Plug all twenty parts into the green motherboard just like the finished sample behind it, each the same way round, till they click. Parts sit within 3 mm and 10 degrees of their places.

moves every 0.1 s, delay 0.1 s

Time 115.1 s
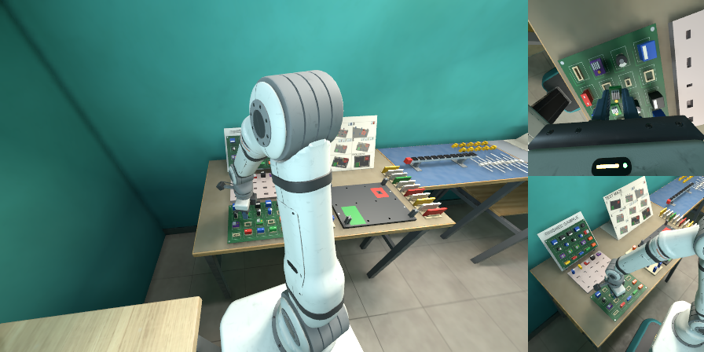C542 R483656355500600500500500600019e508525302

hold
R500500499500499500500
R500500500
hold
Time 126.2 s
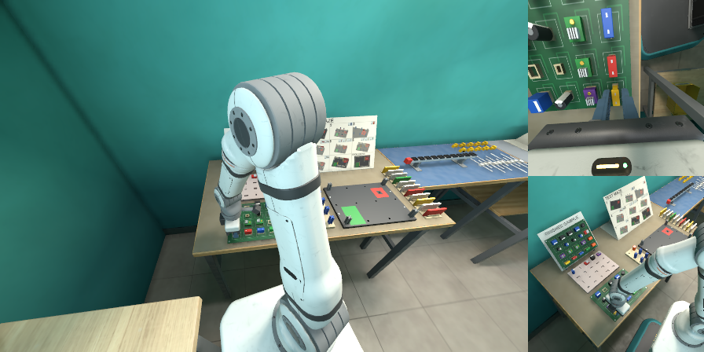C542 R472661341500600500511500401018e502525299

R500494500
R499488500
R500482500
R500481502500499500508
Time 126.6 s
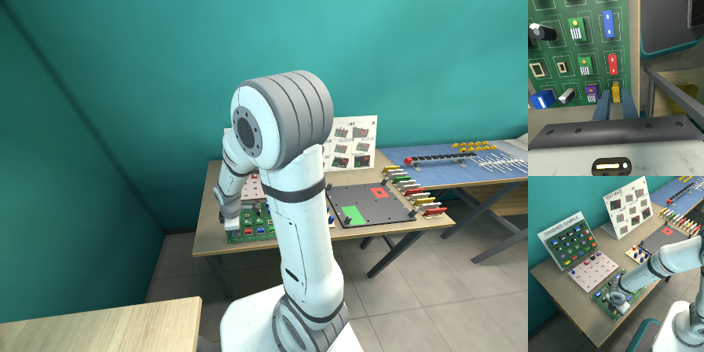C542 R472657341500600500511500401018e505523296

R498487515500492500500
R496495530500484500500
R494500549499475500500
R493500560500468500500
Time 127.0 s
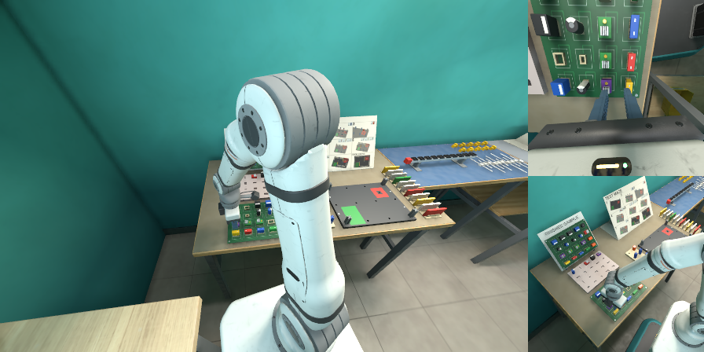C542 R471653352500600500532500405026e504525301

R492500566500465500500
R492500566501465500500
R492500567501465500500
R492500567501464500500
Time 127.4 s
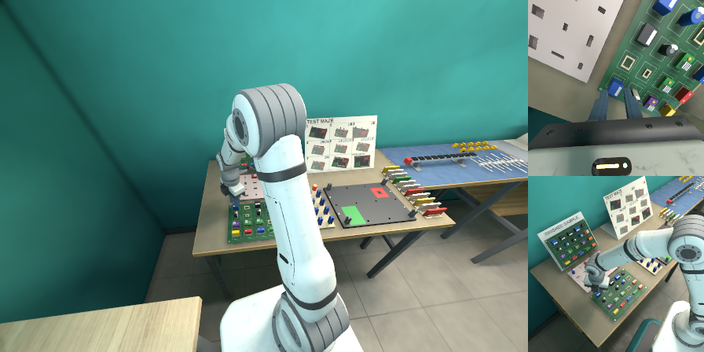C542 R468653380500600500574500432026e499534317

R492501567501464500500
R492501566501464500500
R492500566501465500500
R492501564501466500500
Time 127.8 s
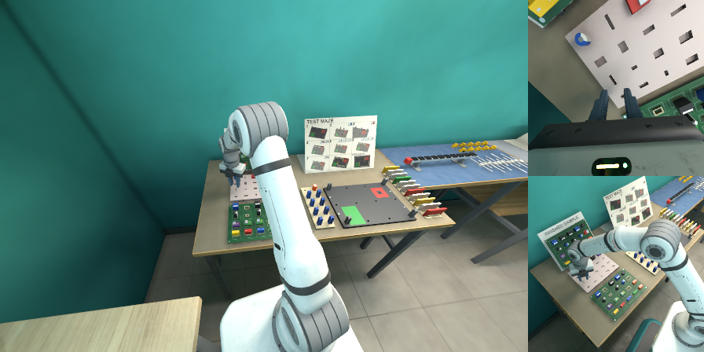C542 R465653408500600500597500478026e496547334

R494505554501471500500
R495508540501478500500
R497506522501488500500
hold
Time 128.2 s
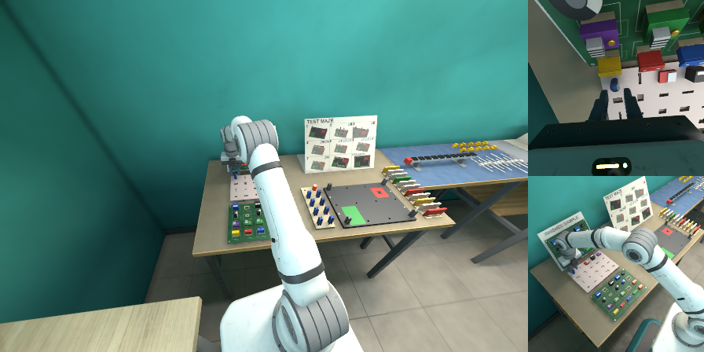C542 R463656425500600500600500510026e494561345

hold
R500499499500500500500
hold
hold
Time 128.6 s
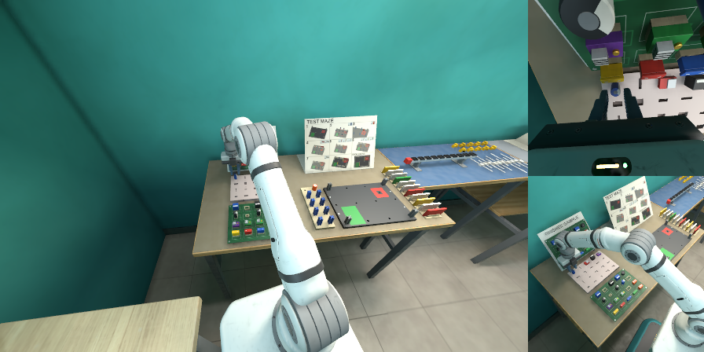C542 R463656425500600500599500510026e494561346

R500507500
R500514500
R500517500
R500513500
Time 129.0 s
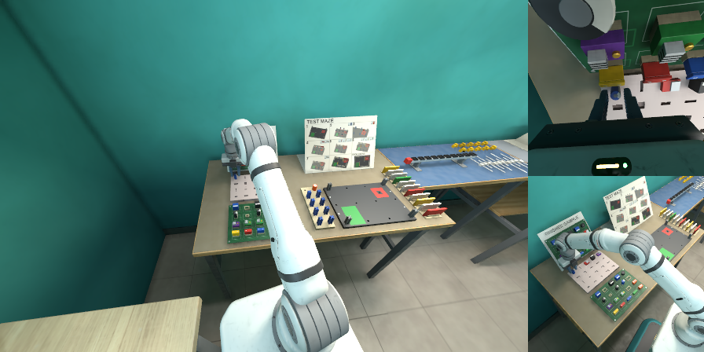C542 R463660425500600500599500510026e493563347

R500508500
hold
hold
R500499500500500500474
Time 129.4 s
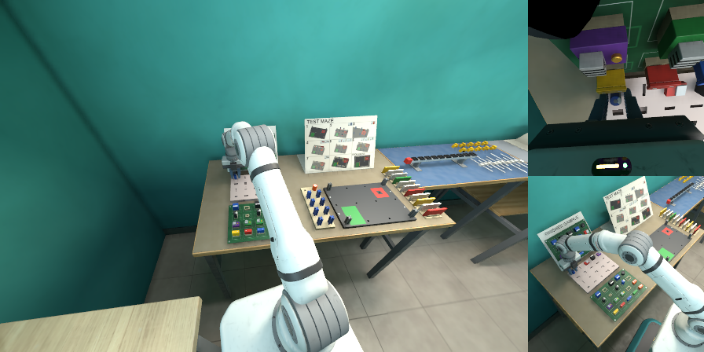C542 R463663426500600500599500510026e493564347

hold
hold
hold
hold
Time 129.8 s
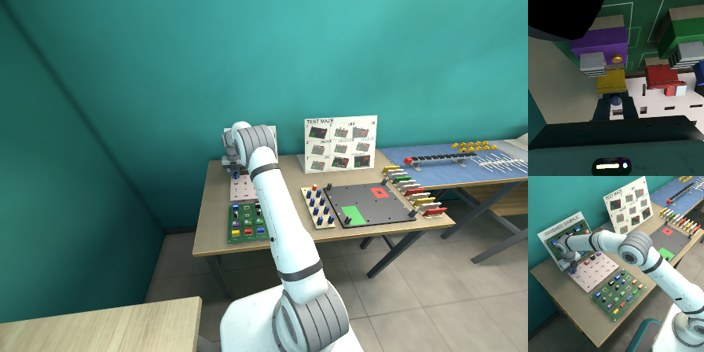C542 R463663426500600500599500510016e493564347

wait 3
R500494499
R500488499
R500481500
R501477498
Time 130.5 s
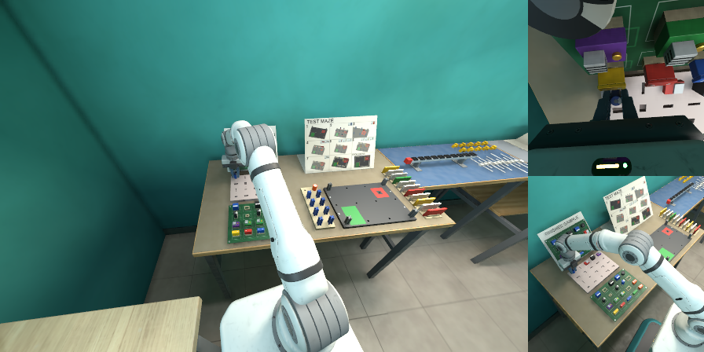C542 R463659425500600500599500510016e493562346

R504476487
R509478473
R513486458
R517494448
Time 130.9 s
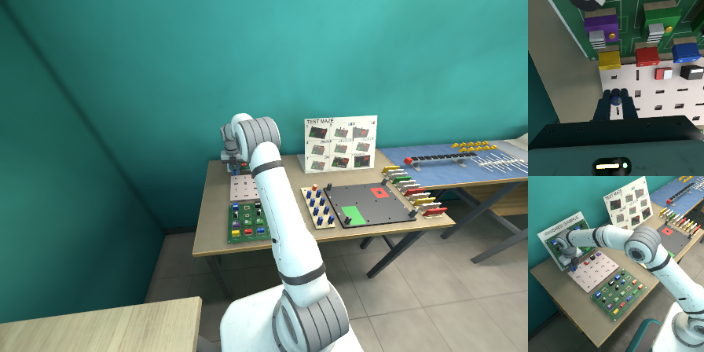C542 R465650418500600500599500510016e496550338

R518499443
R519499442
R519500442
R519500442
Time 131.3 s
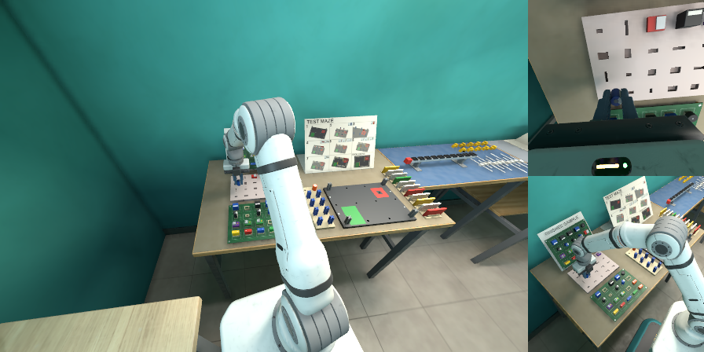C542 R472650395500600500599500510016e502536322

R518504442
R518508444
R515514453
R512516465
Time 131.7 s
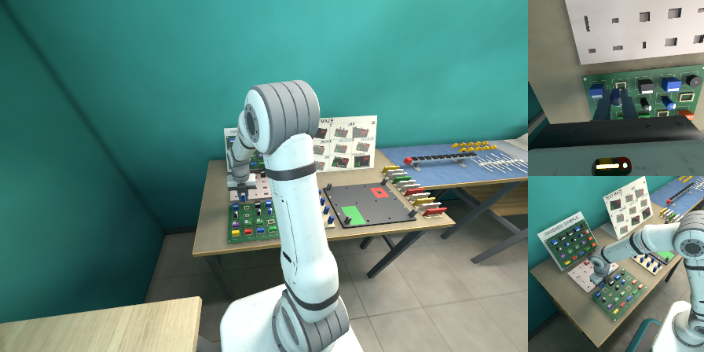C542 R480652371500600500599500510016e506528309

R506512481
hold
R500500499
hold
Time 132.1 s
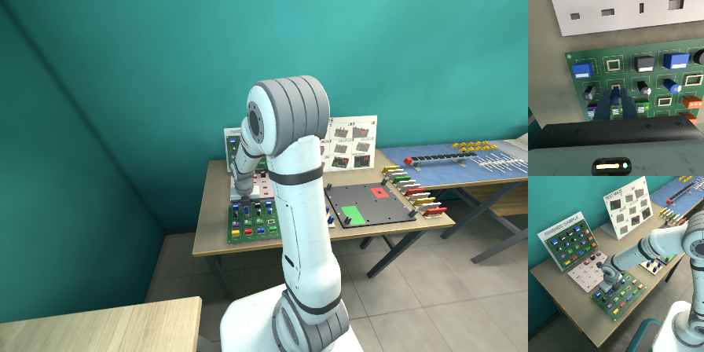C542 R482656364500600500599500510016e507527308

R500501500
R500507500
R500512500
R501514501
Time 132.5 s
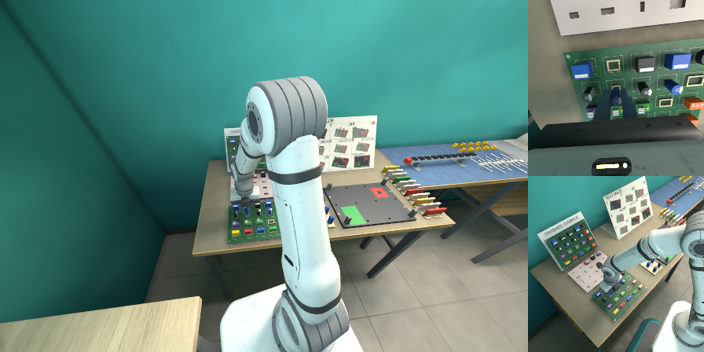C542 R482659364500600500599500510016e506528310

R502512502
R501510500
R500511498
R499510499
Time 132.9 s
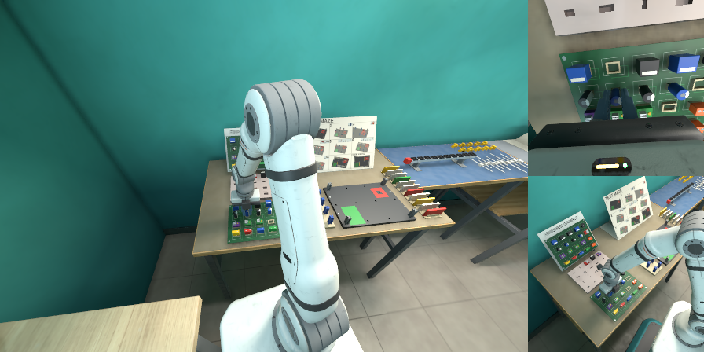C542 R482662364500600500599500510016e505530312

R498509500
R499504500
R500500500
R500499500
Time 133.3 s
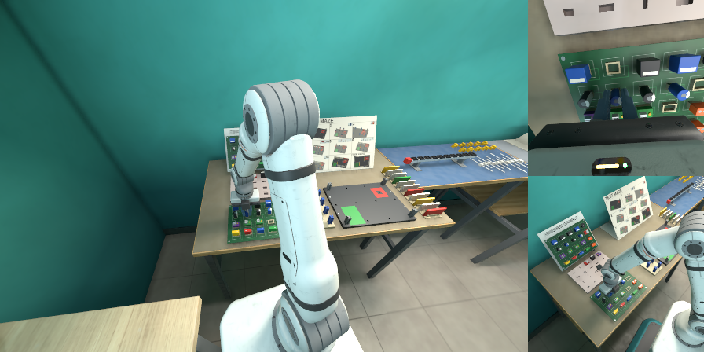C542 R482661364501600500599499511016e505529312

hold
hold
R500499500500500500510
R500499500500500500508
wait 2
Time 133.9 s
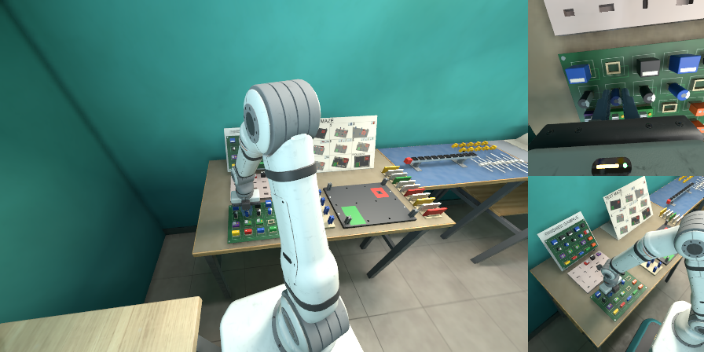C542 R482661364500600500599500510024e505529312

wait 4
R500494500
R500488500
R500482500
R500481502500500500514
